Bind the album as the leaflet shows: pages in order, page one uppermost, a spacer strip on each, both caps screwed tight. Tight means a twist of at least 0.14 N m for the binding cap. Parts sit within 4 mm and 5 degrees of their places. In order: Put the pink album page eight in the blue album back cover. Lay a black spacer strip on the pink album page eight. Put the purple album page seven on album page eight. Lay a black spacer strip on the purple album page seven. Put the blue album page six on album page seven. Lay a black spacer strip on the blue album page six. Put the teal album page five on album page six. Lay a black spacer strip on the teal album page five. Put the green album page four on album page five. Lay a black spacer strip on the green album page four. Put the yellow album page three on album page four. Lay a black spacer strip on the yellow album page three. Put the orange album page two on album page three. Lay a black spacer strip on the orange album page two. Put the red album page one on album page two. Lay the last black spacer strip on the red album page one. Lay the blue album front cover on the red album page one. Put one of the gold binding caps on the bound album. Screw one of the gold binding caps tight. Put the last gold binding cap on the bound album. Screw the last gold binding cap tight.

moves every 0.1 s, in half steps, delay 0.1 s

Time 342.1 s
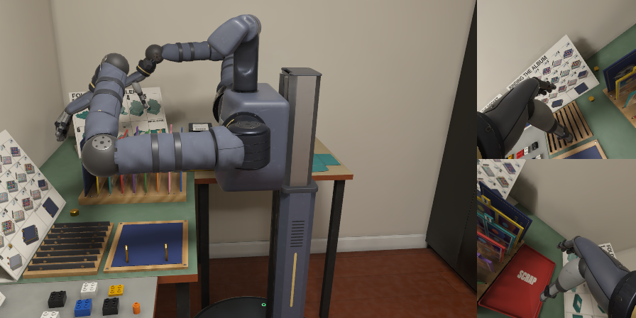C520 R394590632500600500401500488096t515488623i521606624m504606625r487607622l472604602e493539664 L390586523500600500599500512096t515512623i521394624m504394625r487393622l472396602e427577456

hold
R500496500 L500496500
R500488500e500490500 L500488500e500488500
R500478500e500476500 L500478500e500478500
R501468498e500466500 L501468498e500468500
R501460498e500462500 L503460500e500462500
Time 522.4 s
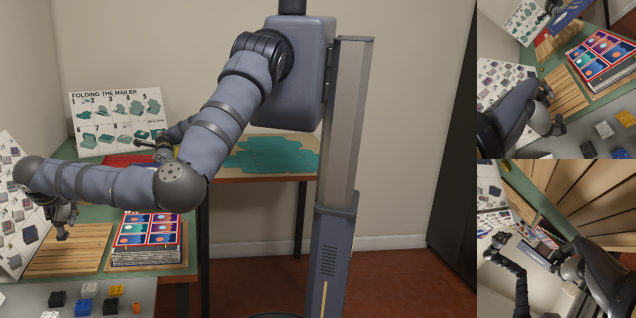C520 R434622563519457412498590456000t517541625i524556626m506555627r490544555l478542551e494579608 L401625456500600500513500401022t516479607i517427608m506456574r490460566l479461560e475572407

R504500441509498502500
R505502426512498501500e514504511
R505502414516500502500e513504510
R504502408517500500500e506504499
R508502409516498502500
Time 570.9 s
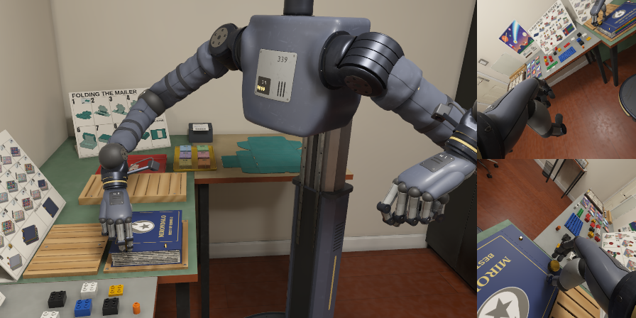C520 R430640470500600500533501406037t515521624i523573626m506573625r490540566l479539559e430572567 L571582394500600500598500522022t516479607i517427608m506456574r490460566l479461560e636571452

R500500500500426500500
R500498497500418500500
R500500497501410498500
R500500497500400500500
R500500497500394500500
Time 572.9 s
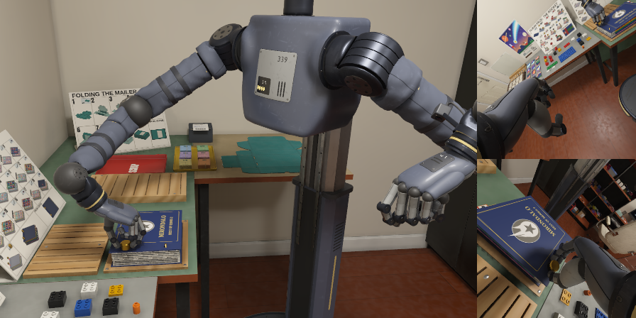C520 R430640469500600500595500530020t515529624i524564626m506565625r490540566l479539559e426570530 L571582394500600500598500522022t516479607i517427608m506456574r490460566l479461560e636571452

R499500502498586499500t502516495i498491497m500492497r500500497
R499498502498596499500t502516495r500500497l501501498
R499498502500596500500t503518494i498491497m499491496l500500498e505504594
R499498502500592500500r500500497l500500498
R499498502497584500500r500500497l500500498
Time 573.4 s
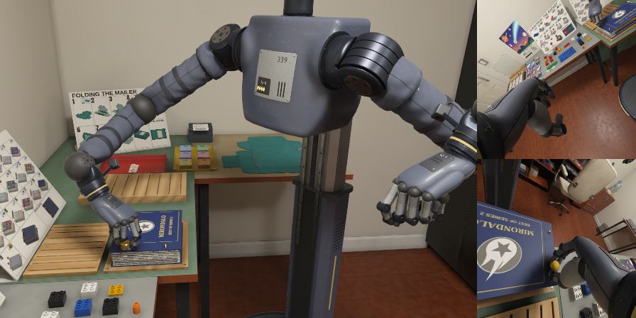C520 R430640469500600501589500453018t515531624i523563625m506564625r491540561l479540555e426572550 L571582394500600500598500522022t516479607i517427608m506456574r490460566l479461560e636571452

R499498502497574500500m500491497l500501498
R499498502499566502500
R500498500500560500500i499490497r499501498l500501498
R500498500500554500500
R500498500499548502500
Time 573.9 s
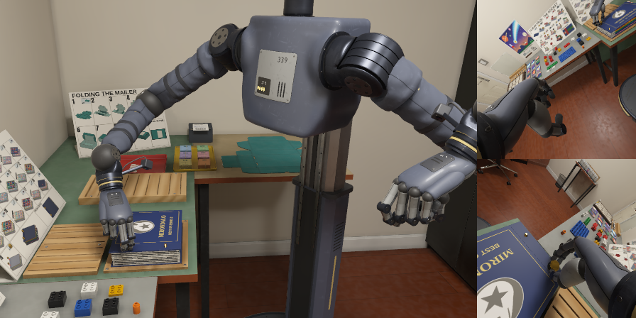C520 R430640470500600500539500408017t515531624i524563625m506564625r490540558l479540552e429572566 L571582394500600500598500522022t516479607i517427608m506456574r490460566l479461560e636571452

R500498500499546502500t502517495r500502499l500501499
R499498502500548500500
R500500500501550498500
R500500500500554500500
R500500500500560500500
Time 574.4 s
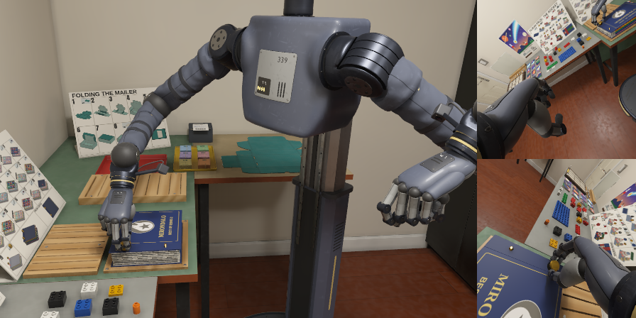C520 R430640470500600500493500400017t516531624i524563625m506564625r490543556l478542551e434576572 L571582394500600500598500522022t516479607i517427608m506456574r490460566l479461560e636571452

R500500500500566500500
R500498500502578501500
R500498500502588501500
R498498499502598501500
R498498499502604501500e579564422
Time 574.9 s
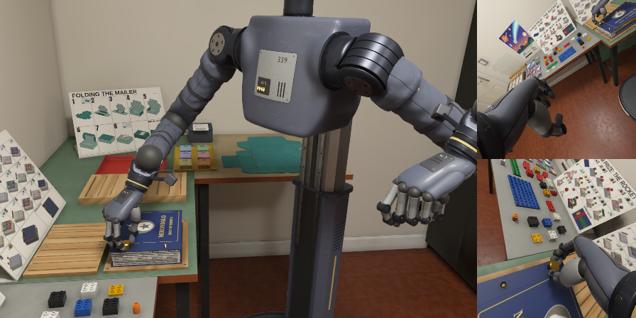C520 R430640470501600500432500427017t516531624i524563625m506563625r490543556l478542551e450591569 L571582394500600500598500522022t516479607i517427608m506456574r490460566l479461560e636571452

R498498499500608503500
R500500500500600503500
R500498500502562501500e535518436
R500498500
hold
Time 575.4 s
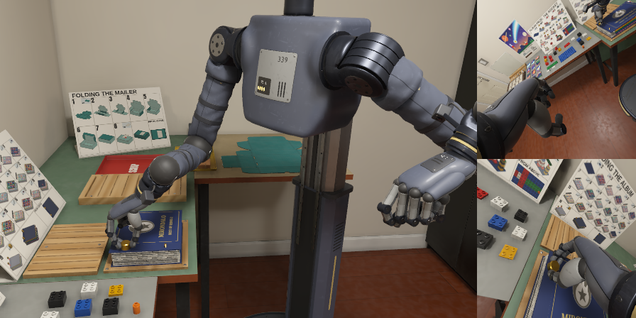C520 R430640469500600500400500505017t516530624i524562625m506563625r490543556l478542551e468603548 L572582393500600500598500522022t516479607i517427608m506456574r490460566l479461560e636571452

hold
R500498500500498500500t500514496i499494498m500494497
R500498500500494500500t500505499i500498499m500498499
R500498500500490500500t500499500i500501500m500501500
R499500502500486500500t500498500i500502500m500502500
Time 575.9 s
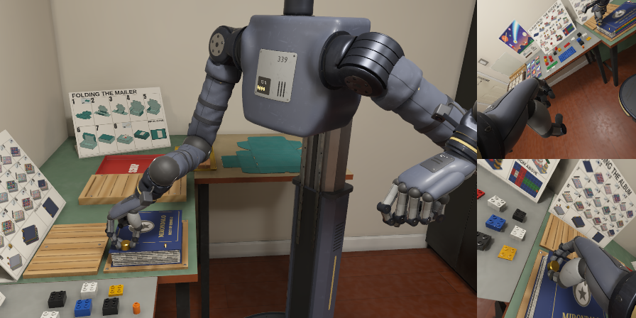C520 R430640469500600500400500504018t516530624i524563625m506563625r490543556l478542551e468603548 L571582394500600500598500522022t516479607i517427608m506456574r490460566l479461560e636571452

R499500502500462500500t500497500i500503500m500503500
R499500502500432500500t500496500i500504500m500504500
R499500502500412500500t499493500i500507500m500507500r500500503l500499503e436458582
R502500501498400499500t499495500r500499504
R500500503498398499500i499504500r500498507l501498506
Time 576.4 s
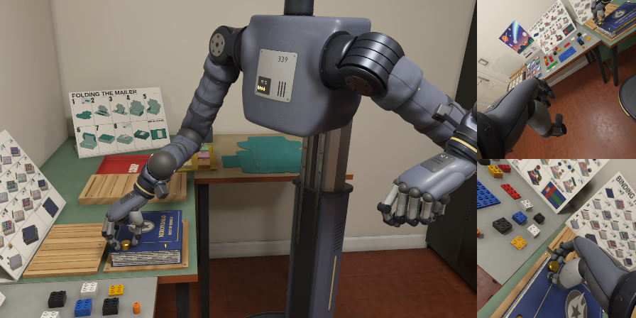C520 R430640469499600501409500458030t516524624i524568625m506569625r490543557l478541551e459598561 L572582394500600500598500521022t516479607i517427608m506456574r490460566l479461560e636571452

R499500502498402499500r500499504l500499503
R500500500498412499500r500501503
R500500500498424499500r500500502l500500502
R499500502500434497500
R499500502500442497500r500500502
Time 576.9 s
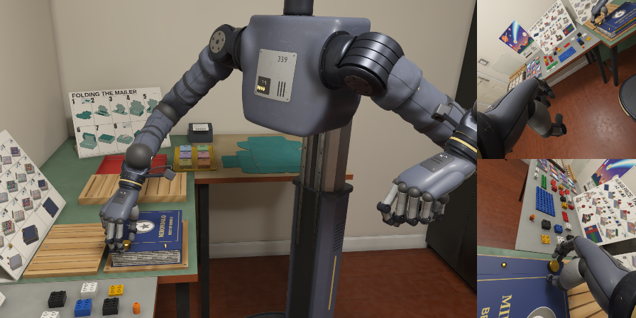C520 R430640470499600500472500404036t515521624i523572625m506572625r490542563l478540556e439580572 L571582394500600500598500522022t516479607i517427608m506456574r490460566l479461560e636571452

R499500502498446499500r500500502l501500502
R500500500498450499500r500499501
R498500499500452500500r500499501
R498498499500450500500
R500498500501446498500
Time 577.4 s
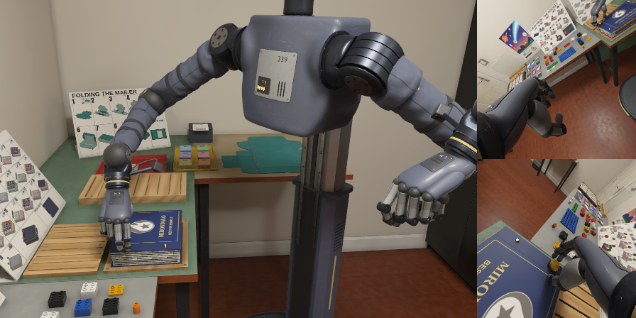C520 R430640470499600500523500403036t515521624i523572625m506572625r490540566l479539559e430571569 L571582394500600500598500522022t516479607i517427608m506456574r490460566l479461560e636571452

R500500500501442498500
R500500497498436499500
R498500499498430499500
R498500499500420500500
R501500498502412501500
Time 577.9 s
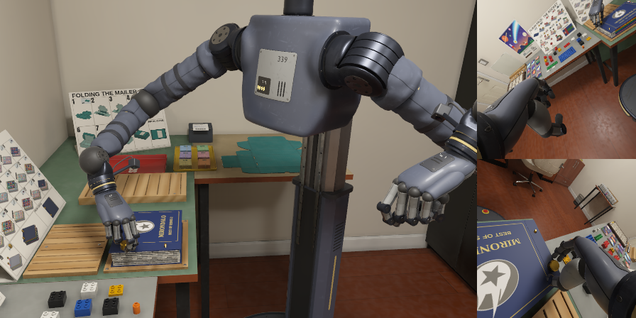C520 R430640469500600499572500431036t515521624i523572625m506572625r490540566l479539559e427571558 L571582394500600500598500522022t516479607i517427608m506456574r490460566l479461560e636571452

R501500498502406501500
R500500497500402500500e493486405
R501500498500398500500
R500498500502402501500
R499500502502438501500
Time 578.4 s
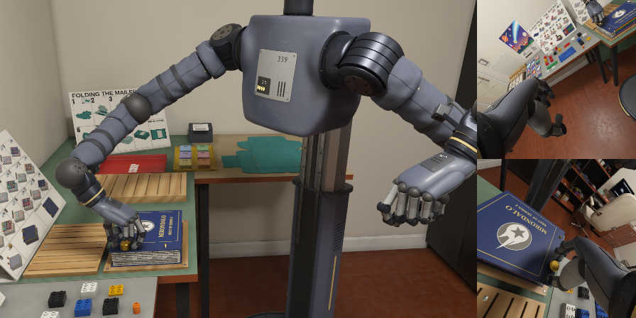C520 R430640469501600499599499514036t515521624i523572625m506572625r490540566l479539559e425569534 L571582394500600500598500522022t516479607i517427608m506456574r490460566l479461560e636571452

R497500500
hold
hold
hold
hold
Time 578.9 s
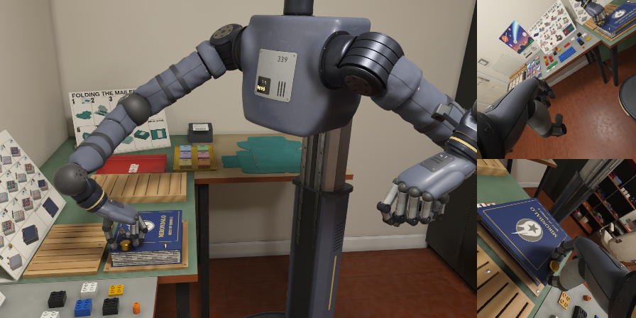C520 R430640469501600500592499540036t515521624i523572625m506572625r490540566l479539559e426568527 L571581394500600500598500522022t516479607i517427608m506456574r490460566l479461560e636571452

R501500498502502501500t500509500i500492500m500492500
R502500501502504501500t500503500i500499500m500499500
R500500500500506500500t501509498i500497499m500496499r500500498l500500499
R500500500500508500500t500504500i500495500m500495500r499500500l500499500
R500500500500510500500i500496500m500496500r500500501
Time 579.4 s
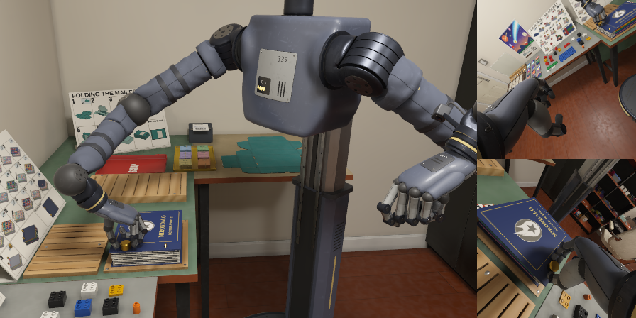C520 R430640469500600500593500537027t515527624i523569625m506569625r490540566l479539559e426568527 L571582394500600500598500522022t516479607i517427608m506456574r490460566l479461560e636571452

R500500500500516500500t499496501i500497501m500496501r500500501l500500501
R499500502499540502500t500503499i500499500m500499500
R500500503499568502500t501511497i499495499m500495498r500500497l500501498
R498500503498588499500t502519494i499492497m500493496l501500497e495508581
R499500502498598499500t502518494i499492497m500492496r500500497l501500497
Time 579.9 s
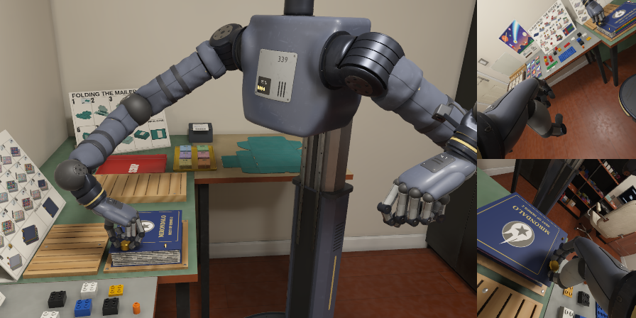C520 R430640469499600500600501506020t515529624i524565625m506564625r490540566l479539559e425570535 L572582393500600500598500522022t516479607i517427608m506456574r490460566l479461560e636571452

R500500503500598500500t503518494i499491497m499491496r500500497l501501497
R502498501498592499500t503517495r500500497l501500498
R502498501497582500500r500500497l500500498
R502498501499574502500m500491497r500500497l500500498e508490563
R502498501500566500500
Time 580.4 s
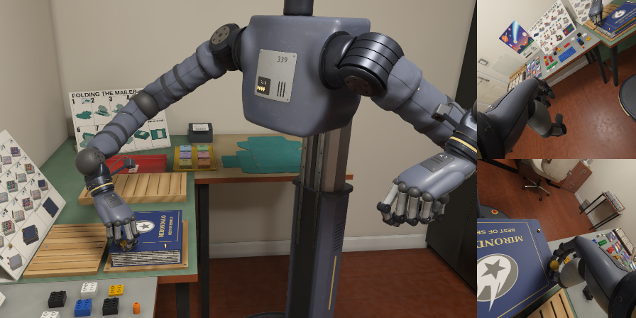C520 R430640469500600500569500428017t514531624i524564625m506563624r490540561l479540555e427571558 L571582394500600500598500522022t516479607i517427608m506456574r490460566l479461560e636571452

R503498500498560499500r500501497l500501498
R503498500497554500500
R502498501499548502500
R503498500500546500500r499501499l500501499
R503498500500546500500
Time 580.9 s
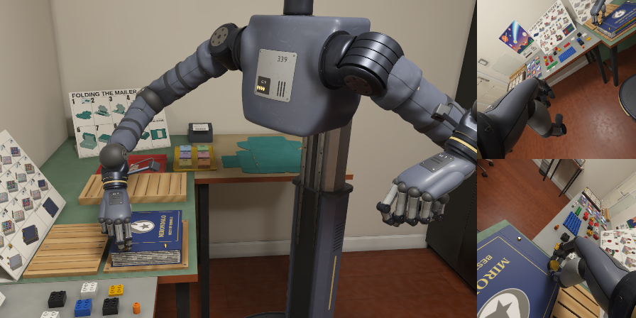C520 R430640470500600500521500402017t514531624i524564625m506563625r490541557l479541552e429570569 L571582394500600500598500522022t516479607i517427608m506456574r490460566l479461560e636571452

R503498500500548500500
R503500500500552500500t504518494r500502499
R503498500502560501500
R503498500502566501500
R504500498499578502500
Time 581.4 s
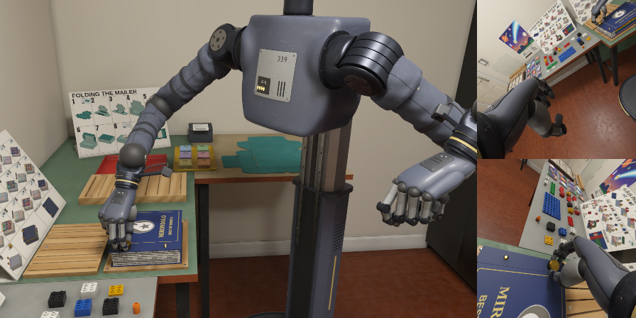C520 R430640470500600500472500404017t515531624i524564625m506563625r490543556l478542551e437578572 L571582394500600500598500522022t516479607i517427608m506456574r490460566l479461560e636571452

R504500498500588503500
R501498498502598501500
R501498498502606501500e578570423
R502498497502610501500
R501498496502602501500
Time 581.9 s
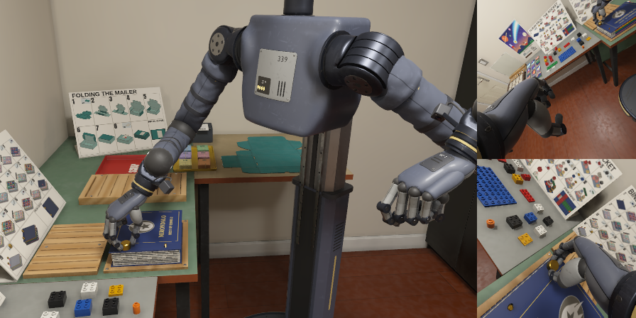C520 R430640470500600500409500458017t516531624i524564625m506562625r490543556l478542551e456596562 L571581394500600500598500522022t516479607i517427608m506456574r490460566l479461560e636571452

R501498498502564501500
R501498498
R500498500502504501500
hold
Rt501514496i499493498m500495498
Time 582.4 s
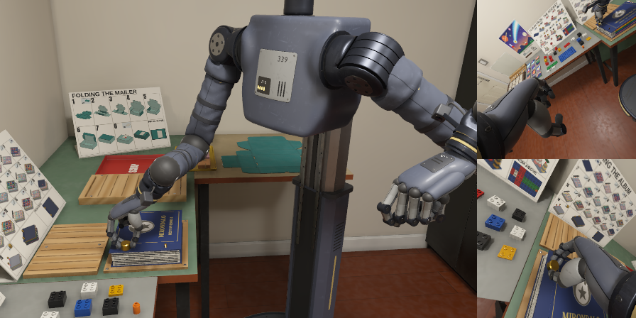C520 R431640470500600500400500506017t516531624i524564625m506562625r490543556l478542551e466603548 L571582394500600500598500521022t516479607i517427608m506456574r490460566l479461560e636571452

R498498499500498500500t500505499i500498500m500498500
R498498499500494500500t500499500i500501500m500501500e489496504
R500498500500492500500t500498500i500502500m500502500e487496508
R500500500500486500500t500497500i500503500m500503500
R500502500501462498500t500497500i500504500m500504500
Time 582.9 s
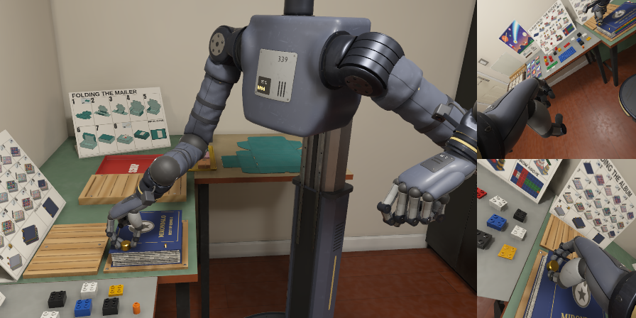C520 R430640470499600500400499502021t515528624i524566625m506563625r490543556l478542551e465602549 L572582394500600500598500522022t516479607i517427608m506456574r490460566l479461560e636571452

R499502502501432498500t500494500i500505500m500508500r500498503l500499502
R499500502500408500500r500497504l501498506e436454582
R500500503498396499500i500503500r500499505l500499504
R500500503498394499500r500499503
R499500502498400499500r500500502l500500502
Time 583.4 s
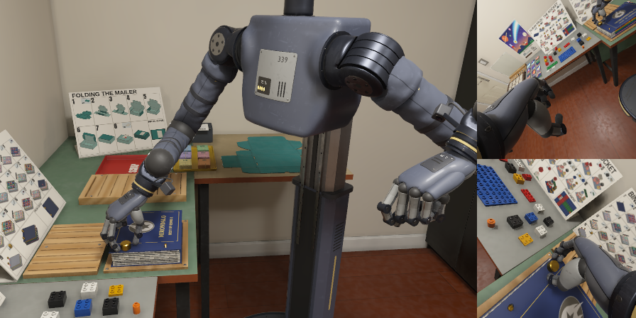C520 R430640470499600501420500440034t515522624i524571625m506572625r490541560l478540556e451593565 L572582394500600500598500522022t516479607i517427608m506456574r490460566l479461560e636571452

R498500499500412497500r500500502
R498500499500424497500r500500502
R497498500498434499500r500500502l500500502
R496498502498440499500r500500502
R499500502498444499500r500500502l501500501
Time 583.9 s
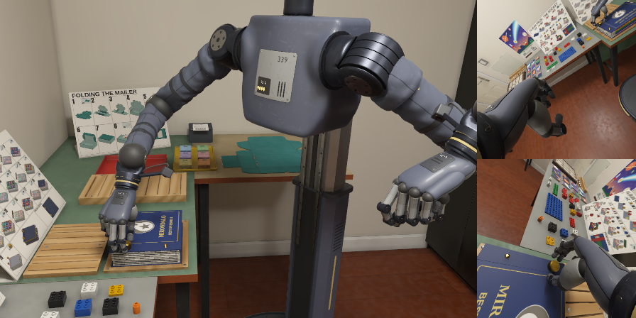C520 R430640470499600501487501401036t515522624i524572625m506572625r490541564l478540558e434575571 L571582394500600500598500522022t516479607i517427608m506456574r490460566l479461560e636571452

R499500502498448499500r500500502
R498500499501450498500l501499501
R498498499501448498500
R501498498498442499500
R501500498498440499500
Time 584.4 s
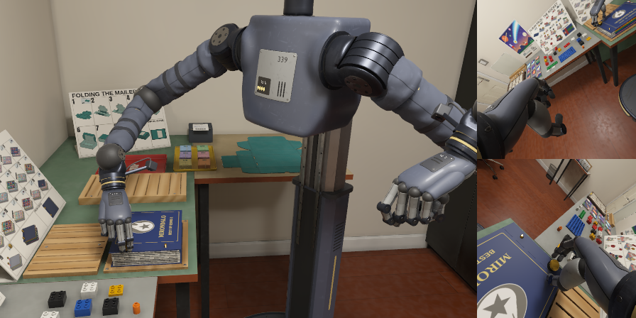C520 R430640470500600500537501407036t515522624i524572625m506572625r490540566l479539560e427569566 L571582394500600500598500522022t516479607i517427608m506456574r490460566l479461560e636571452

R501500498500462500500
R500498500500486500500
R500498500500498500500
R499500502
hold
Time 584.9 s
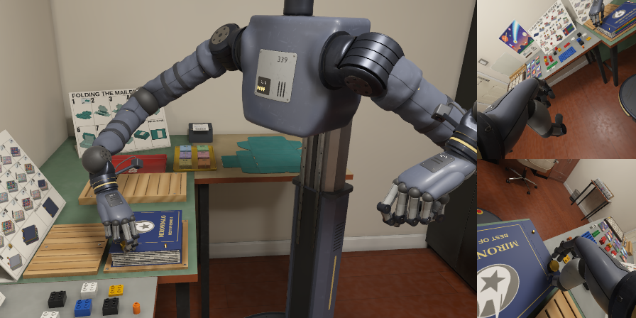C520 R430640469500600500562500422036t515522624i524572625m506572625r490540566l479539560e426569560 L571582394500600500598500522022t516479607i517427608m506456574r490460566l479461560e636571452

hold
hold
R499502502
hold
R499500502
hold
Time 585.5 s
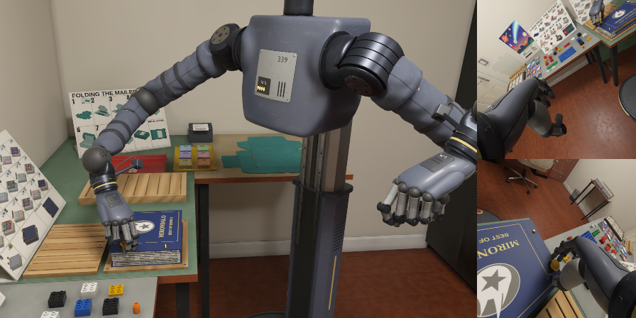C520 R430640470500600500562500421036t515522624i524572625m506572625r490540566l479539560e426569561 L571582394500600500598500522022t516479607i517427608m506456574r490460566l479461560e636571452

hold
R500500500500502500500t500508500i500492500m500492500
Rt500512500i500489500m500488500
R500498500500504500500t500505500i500494500m500495500
R500498500500504500500t500507498i499498499m500498498r500500499l500500499
R499500502500504500500t502518493i498493497m500493496r500500497l500500497
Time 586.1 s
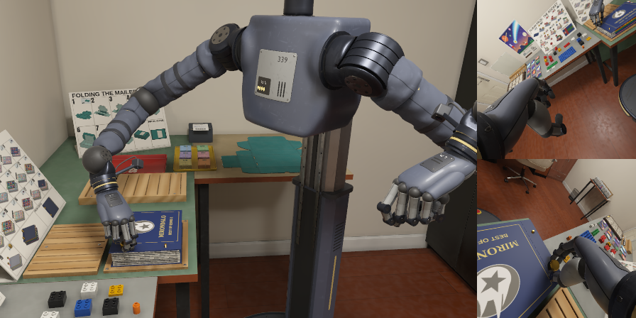C520 R430640470500600500560500420020t515530625i525565626m506565626r490540566l479539560e426569561 L572582394500600500598500522022t516479607i517427608m506456574r490460566l479461560e636571452

R500500500500508500500t503529487i497486494m499486493
R500498500500524500500t504529487i498484494m499485493r500500497l501500497
R500498500500542500500t504529487i498482494m499484493r500500497l501501497e501490526
R500498500500550500500
R502498501500550500500m500485494r500500497l500500498
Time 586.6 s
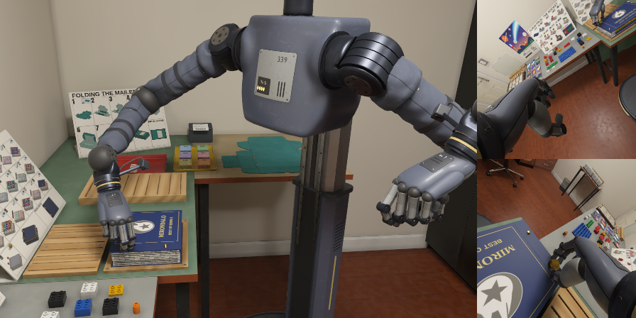C520 R429641470500600500544500410016t515534623i524565625m505564624r490540562l479539556e427568564 L571582394500600500598500522022t516479607i517427608m506456574r490460566l479461560e636571452

R500498500499548502500l500500498
R500498500500546500500r500501497l500500498
R500498500500546500500
R500498500500548500500m500486494r500501498l500501498
R500498500500554500500
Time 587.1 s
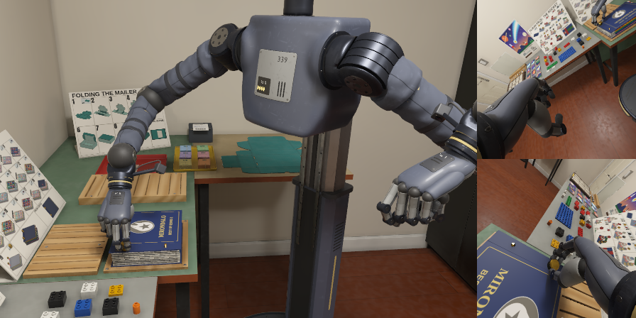C520 R430641470500600500501500400016t515533623i525565625m506563624r490541558l479540553e430570570 L571582394500600500598500522022t516479607i517427608m506456574r490460566l479461560e636571452

R500498500500558500500
R500498500500566500500t503529487i496484494m499487494r499501499l500501499
R500498500502574501500
R500498500500570503500
R500498500500562503500
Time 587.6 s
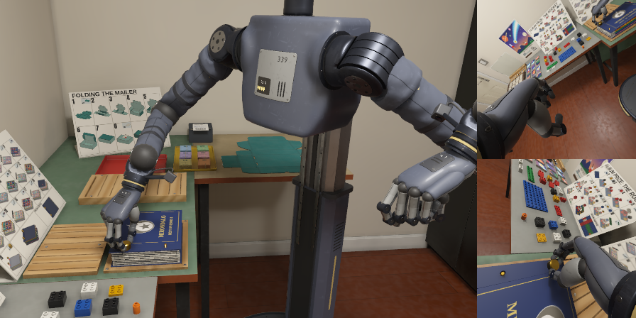C520 R430640470501600500445500416016t515533623i524565625m506563624r490542556l478541551e442583571 L571582394500600500598500522022t516479607i517427608m506456574r490460566l479461560e636571452

R498498499500554500500
R497498500500548500500
R497498500502546501500
R497498500502544501500e526524462
R497498500502542501500
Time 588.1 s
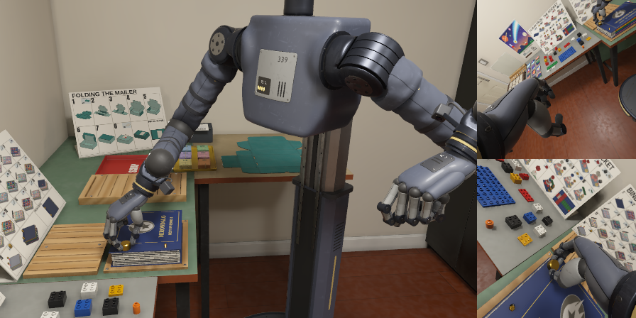C520 R431640470500600500411500454016t514533623i524565625m506563624r490542556l478542551e453594563 L572582394500600500598500522022t516479607i517427608m506456574r490460566l479461560e636571452

R497498500502538501500
R496498502500522500500
R496498502500508500500
Rt509529487i498486495r500501499
hold
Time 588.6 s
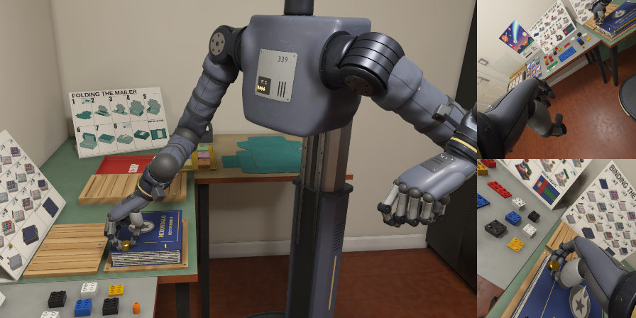C520 R431641469500600500402500479016t511533623i524563624m506564624r490542556l478542551e458598556 L572582393500600500598500522022t516479607i517427608m506456574r490460566l479461560e636571452

Rt507522492i498489497m500490496r500501500
R496498502502496501500t502508498i499496499m500497499r500500501
R496498502502494501500t499499500i499501500m500501500r500499500
R496498502500492500500t499498500i499502500m500502500r500499500
R499498502500484500500t499498499i499503500m500504500
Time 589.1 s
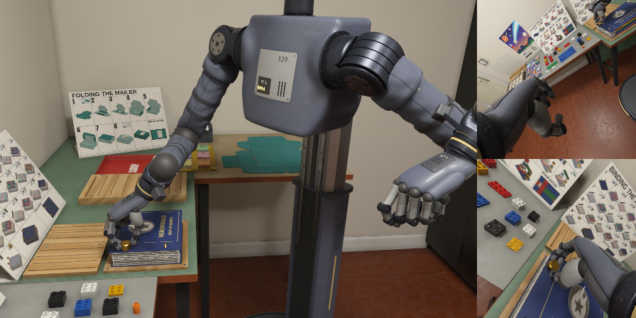C520 R430640470499600500403499477019t511530624i524565625m506564624r490542556l478542551e458598557 L572582394500600500598500522022t516479607i517427608m506456574r490460566l479461560e636571452

R499500502501460498500t500498499i500504500m500505500
R500500500501432498500t502492500i500507500m500506500r500499504l501498502e448458553
R499500502500412500500t503492501m500504501l501498505
R499500502498410499500t503495501i500502500r500499507l500499504
R500500500498442499500m500501501l500499503
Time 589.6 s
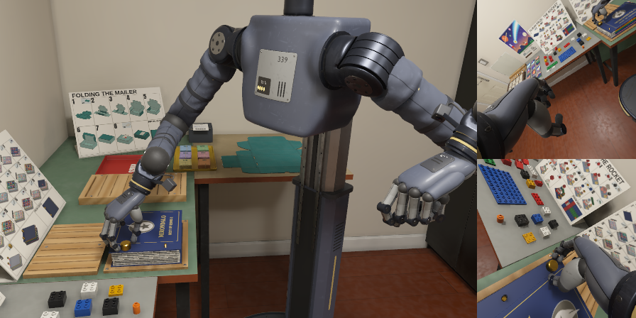C520 R429640470499600501429500430035t513522624i524572625m506571625r490541560l479540554e448590567 L571582394500600500598500521022t516479607i517427608m506456574r490460566l479461560e636571452

R500500500498478499500r500500504l500500503
Ri500500501r500500502
Rr500500502l500500503
Rt501500500
hold
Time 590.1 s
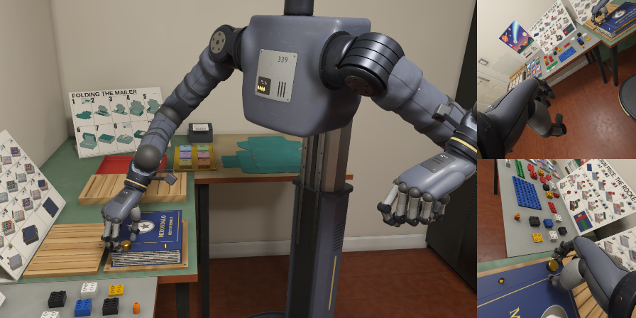C520 R430640470499600500442500418036t514521624i524572626m506572625r490540565l478539558e443584571 L572582394500600500598500522022t516479607i517427608m506456574r490460566l479461560e636571452

R499500502500502500500t501508501i500491500m500491500l501500501
R502500501t500511501i500493500m500488500
R503500500500504500500t500510500i500493500m500494500
Ri499498499m500496499
R502500501500504500500t501505498i499494498
